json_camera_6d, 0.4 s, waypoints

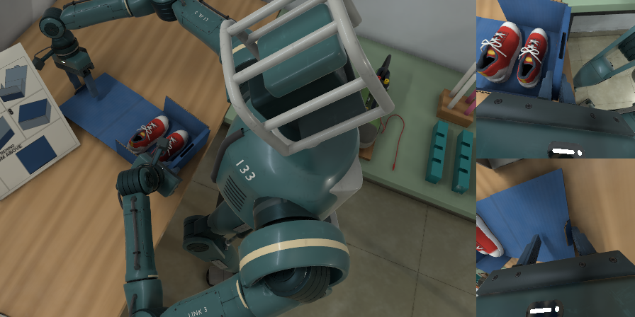R -435 -198 1264, 14 69 71, -81 -33 49, 61. L -171 26 1141, 23 -13 97, 78 62 -10, 13. Base. Camera 1838, 13 -54 -83
{"right": {"position": [-0.435, -0.198, 1.264], "rotation": [-0.573, 0.640, -0.512, -0.807, -0.334, 0.487], "gripper": 0.061}, "left": {"position": [-0.171, 0.026, 1.141], "rotation": [0.581, -0.777, -0.240, 0.781, 0.616, -0.105], "gripper": 0.013}, "base": [0.000, 0.000, 0.000]}

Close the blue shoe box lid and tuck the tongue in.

{"right": {"position": [-0.437, -0.197, 1.266], "rotation": [-0.572, 0.641, -0.511, -0.806, -0.325, 0.495], "gripper": 0.060}, "left": {"position": [-0.174, 0.024, 1.141], "rotation": [0.595, -0.767, -0.240, 0.774, 0.627, -0.083], "gripper": 0.000}, "base": [0.000, 0.000, 0.000]}
